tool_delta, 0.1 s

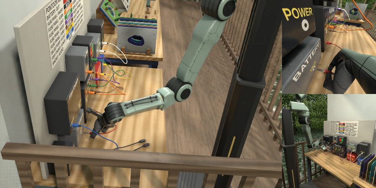R -181 931 1053, -47 88 -10, 11 17 98, 1, tips 23 40 128, 25 67 130, 8 54 77, -14 52 68. Base. Camera 964, 3 54 84, 100 -6 0

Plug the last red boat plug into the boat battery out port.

R506499502500499501499t501505498i501496498m500500499r500499500 B500500500
